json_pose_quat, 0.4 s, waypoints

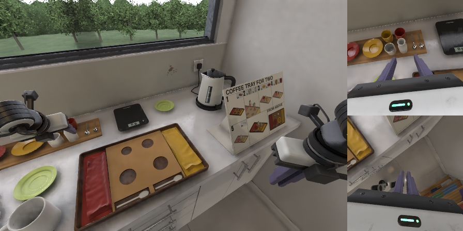R 322 -305 149, 14 -5 -99, -32 -95 0, 10. L 562 425 124, 55 26 -79, 43 -90 0, 62. Base. Head -3 39. Camera 155 -4 530, 78 -4 -63, -5 -100 0
{"right": {"position": [0.322, -0.305, 0.149], "rotation": [0.012, 0.984, -0.159, 0.074], "gripper": 0.010}, "left": {"position": [0.562, 0.425, 0.124], "rotation": [0.071, -0.924, -0.206, -0.313], "gripper": 0.062}, "base": [0.000, 0.000, 0.000], "head": [-0.053, 0.680]}

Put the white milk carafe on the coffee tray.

{"right": {"position": [0.326, -0.302, 0.148], "rotation": [0.012, 0.985, -0.155, 0.073]}, "left": {"position": [0.556, 0.431, 0.124], "rotation": [0.072, -0.924, -0.209, -0.313]}, "base": [0.000, 0.000, -0.001]}
